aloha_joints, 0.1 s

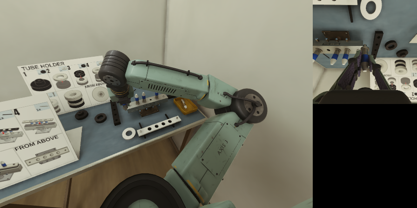R joints 69 103 -58 133 96 -89 -119, 636 24 162, 49 7 -87, -13 99 0, 18. Torso joints 619. Base. Head -16 43. Camera 236 -23 494, 70 -20 -68, -28 -96 0
[1.207, 1.796, -1.008, 2.328, 1.669, -1.549, -2.072, 0.15, 0.619, 0.000, 0.000, 0.000, -0.281, 0.749]

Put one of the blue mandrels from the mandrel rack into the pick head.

[1.331, 1.719, -0.993, 2.290, 1.664, -1.564, -2.246, 0.00, 0.618, 0.000, 0.000, 0.000, -0.281, 0.749]
